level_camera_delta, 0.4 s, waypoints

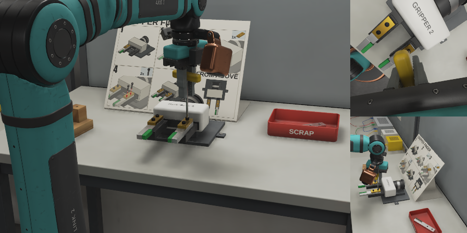R 21 387 1264, 1 100 0, 69 -1 73, 17. Base. Camera 536, -1 34 94, 100 2 0

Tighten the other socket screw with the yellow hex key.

R501500500500615500483 B500500500
